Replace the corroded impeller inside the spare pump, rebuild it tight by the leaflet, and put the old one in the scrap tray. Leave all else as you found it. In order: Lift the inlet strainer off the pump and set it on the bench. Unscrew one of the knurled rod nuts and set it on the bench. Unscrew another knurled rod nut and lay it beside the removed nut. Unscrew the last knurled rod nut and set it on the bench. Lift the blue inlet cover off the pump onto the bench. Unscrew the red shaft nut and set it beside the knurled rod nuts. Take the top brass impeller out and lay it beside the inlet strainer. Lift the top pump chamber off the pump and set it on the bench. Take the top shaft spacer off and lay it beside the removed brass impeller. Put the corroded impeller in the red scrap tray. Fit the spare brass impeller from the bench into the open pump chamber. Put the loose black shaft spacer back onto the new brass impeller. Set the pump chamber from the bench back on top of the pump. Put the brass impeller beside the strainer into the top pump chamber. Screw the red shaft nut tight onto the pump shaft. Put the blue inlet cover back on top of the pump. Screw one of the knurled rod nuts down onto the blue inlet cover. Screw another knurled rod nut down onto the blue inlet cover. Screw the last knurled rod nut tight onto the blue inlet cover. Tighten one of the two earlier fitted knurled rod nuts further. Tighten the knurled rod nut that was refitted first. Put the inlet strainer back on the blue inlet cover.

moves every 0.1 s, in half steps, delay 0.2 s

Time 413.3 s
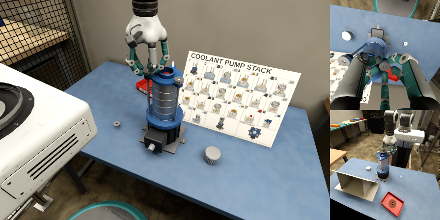C543 R489568369500600500454500589032t500475646i523492646m514519646r486519646l477492646e448432310

R501500498500394500500
R501500498500396500500
R500500497500396500500
R500500497501398498500
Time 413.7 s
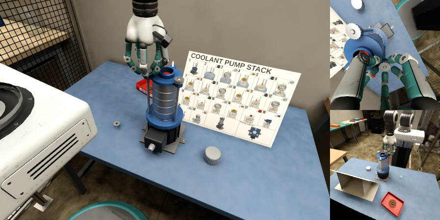C543 R489568369500600500407500538032t500475646i523492646m514519646r486519646l477492646e448433311

R500500497501406498500
R500500497500422500500
R501504498500444500500
R501506498502468501500t500502500i498501500m499499500r501498500l502501500
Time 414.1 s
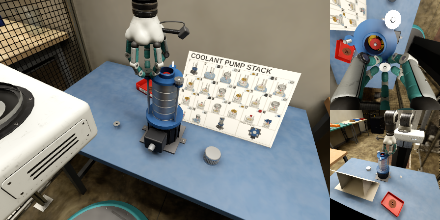C543 R489568369500600500410500455032t500475646i523492646m514519646r486519646l477492646e448433311

Rt500504500i496501500m498497500r503497500l504502500
R501500496500506500500t500504500i496501500r503497500
R500498497500522500500t500504500i496501500m498497500r503496500l505501500
R500498497500538500500t500505500i495502500m498497500r503496500l505501500
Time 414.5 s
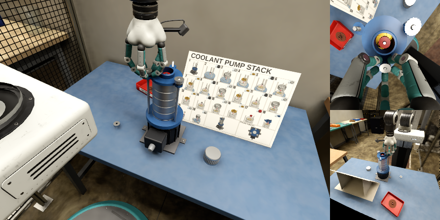C543 R489569369500600500426500432030t500477646i522493646m514518646r487518646l478493646e449433312

R501498498500560500500t500499500i500501500m497497501r503496500l500499500
R500500497500580500500t500502499i497502498m498498499r502497498l504501498
R500500497500594500500t500507496i490504494m494493495r506491494l511503494
R501500498500602500500t500513493i483505490m490488490r509486490l517505490
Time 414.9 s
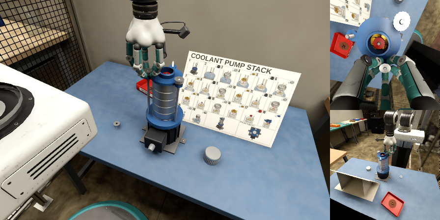C543 R489569369500600500414500450024t500480647i519493647m512516647r489516647l481494647e448433311

R501500498500604500500t500513493i482506490m490487490r510485490l519506489
R500498497500604500500r509485490l518505490
R500498497500606500500
R500498497500606500500i484505491
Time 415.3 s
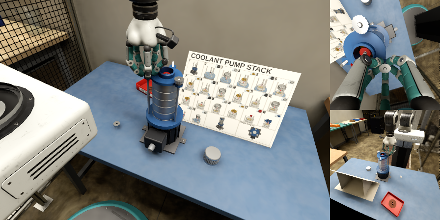C543 R489570369500600500404500528021t500481646i518494646m511515646r490515646l482495646e449433312

R500498497500604500500
R501498496500604500500
R501498496502606501500
R500498497502606501500
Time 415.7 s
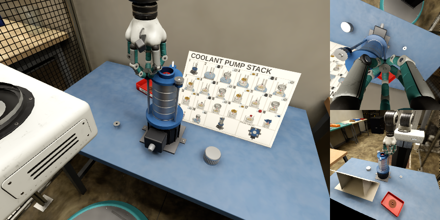C543 R489570369500600500452500588021t500481646i518494646m511514646r490515646l482495646e448433312

R500498497499606502500
R500498497499606502500
R500498497500606500500
R500498497501604498500
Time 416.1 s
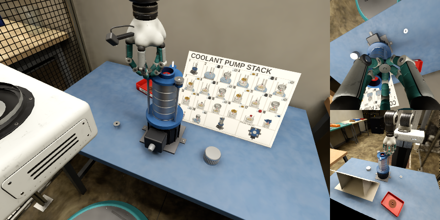C543 R489570369500600500529500596021t500481646i518494646m511515646r490515646l482495646e449433312

R500498497500604500500
R500498497502606501500m490488491r507484490l518504490
R500498497502606501500
R500498497500606500500
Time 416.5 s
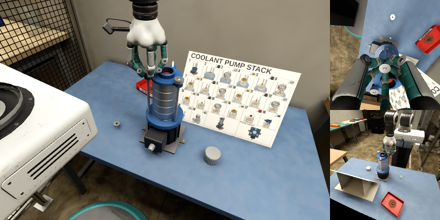C543 R489570369500600500588500547021t500481646i518494646m511514646r490515646l482495646e449433312

R498498499500606500500
R498498499500604500500
R498498499500604500500
R498498499500606500500
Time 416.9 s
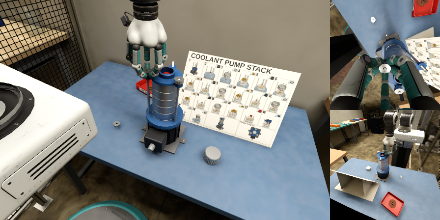C543 R489570369500600500595500469021t500481646i518494646m511515646r489515646l482494646e449433312

R498498499500606500500
R498498499500606500500
R498498499500604500500
R501498498501594498500
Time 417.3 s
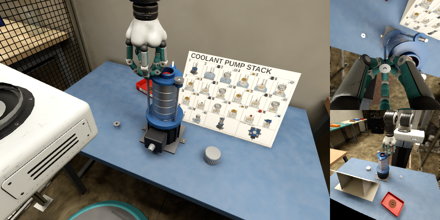C543 R489570369500600500554500416021t500481646i518494646m511515645r490515646l482494646e449433312

R501498498501580498500t500508496i488503494m493491494r506489493l513504493
R500498500500560500500t500502499i497502498m498497498r502497498l504501498
R501498498499540502500t500499500i501501500m500501500r499500500l500499500
R501498498500520500500i501500500r499500500l499499500
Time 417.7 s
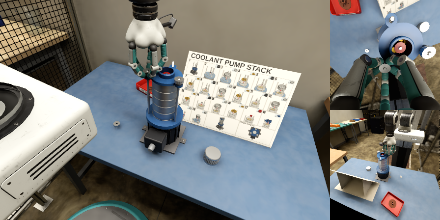C543 R489570369500600500477500403021t500481646i517493646m511515646r490515646l482495646e449433312

Rt500499500m500501500r499500500
Ri501500500l500499500
Rt500497499i503499499m501502499r498501499l498499499
hold
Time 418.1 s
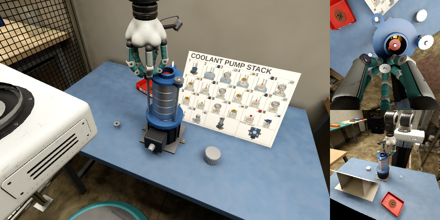C543 R489570369500600500460500409025t500479646i520493646m512517646r489517647l480494647e449433312

R500498497500496500500t500499500i503499500
R500494497500484500500l499500500
R501492498500466500500i503499501
R501492498502442501500i501499501
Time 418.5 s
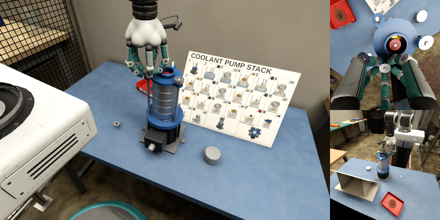C543 R489570369500600500462500407029t500477646i521493645m513518645r487518646l479493646e448433312

R500496497502422501500
R500498497500408500500r500501500l499499500
R501496498500398500500t500499500m500501501r499502501l499499501
R501496498500394500500m501501501
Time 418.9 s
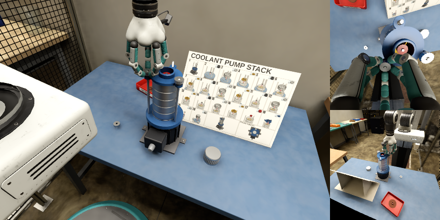C543 R489569369500600500509500400029t500477646i523492646m513518645r487518646l479493646e448433311

R501498498500394500500l499500501
R500498497500396500500
R500496497500396500500t500499501
R500498497500394500500
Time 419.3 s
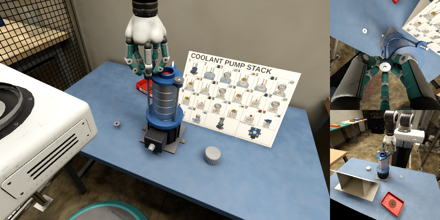C543 R489568369500600500577500436031t500476646i523492646m514519646r486519646l477492647e448433311

R500498497500394500500
R501498498500394500500
R501498498500394500500
R501500498500394500500
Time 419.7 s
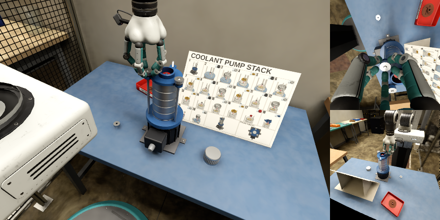C543 R489568369500600500600500500032t500475647i523492646m514519646r486519647l477493647e448432311

R500500497500394500500
R500498497500396500500
R500498497500396500500
R501498498500394500500
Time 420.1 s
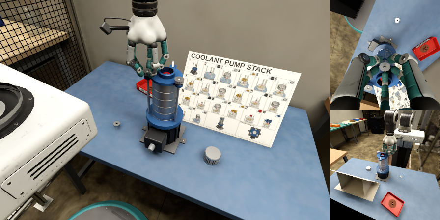C543 R489568369500600500569500572032t500475647i523492646m514519646r486519647l477493647e448432311

R501500498500394500500
R501500498500394500500
R500498497500394500500
R500498497500394500500
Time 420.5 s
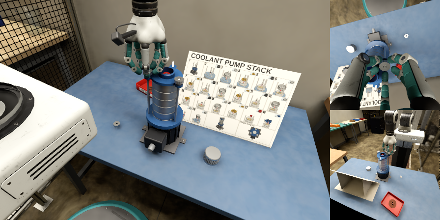C543 R489568369500600500498500600032t500475647i523492646m514519646r486519647l477493647e448432311

R501500496500396500500
R501500498500396500500
R501500498500394500500
R500500497500394500500
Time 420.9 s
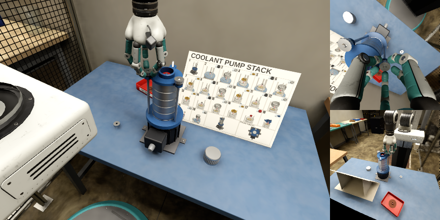C543 R489568369500600500421500561032t500475647i523492646m514519646r486519647l477493647e448432311

R500500497500394500500
R500500497500396500500
R500500497500404500500
R500502497500416500500
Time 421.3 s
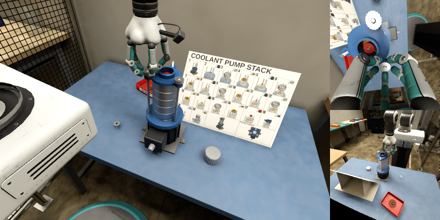C543 R489568369500600500401500486032t500475647i523492646m514519646r486519647l477493647e448433311

R501504498502438501500
R501506498502460501500t500503500i499501500m499500501r501499500l502501500
Rt500506500i496502500m498497501r503496500l505502500
R500502497501502498500m497497500l506502499
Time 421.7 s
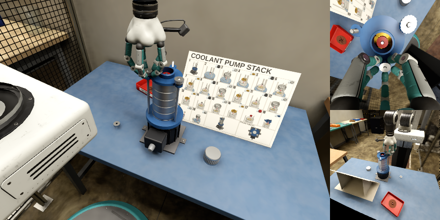C543 R489569369499600500423499436032t500475647i523492646m514519646r486519647l477493647e448433312

R500500497501518498500t500506500i495502500m497495500r503496500l506502500
R500498497500532500500t500501500i495502500m496495500r503496500l506501500
R500498497499554502500t500505497i495502497m497496497r503496497l505501497
R500500497500574500500t500510494i489504493m492491492r506490493l512503492
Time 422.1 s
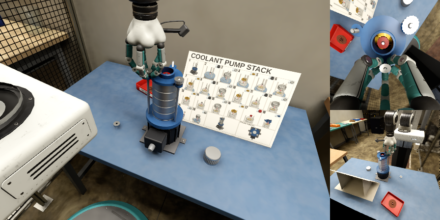C543 R489570369500600500420500439024t500480648i520493647m513517647r489517647l481495647e449433312

R501500496500590500500t500515492i483506489m489486489r510485489l518505488
R500498497500600500500m488486490
R500498497500604500500
R500498497500604500500t500513493
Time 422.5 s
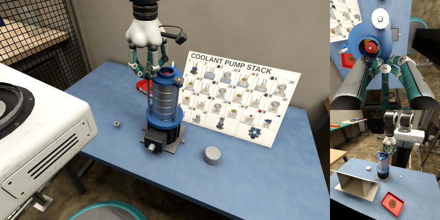C543 R489570369500600500401500484022t500481647i518494646m512515646r489515646l482495646e449433312

R500498497500604500500
R500498497500606500500
R500498497500606500500
R500498497502606501500
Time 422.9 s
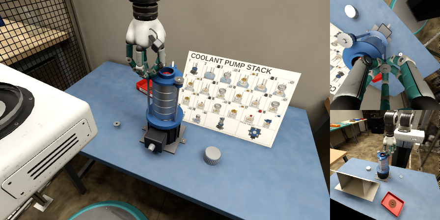C543 R489570369500600500425500566021t500482647i518494646m512515646r490515646l483495646e449433312

R500498497502606501500
R500498497500606503500i484508491r508485491l517500491
R498496499499606502500
R498498499500604500500
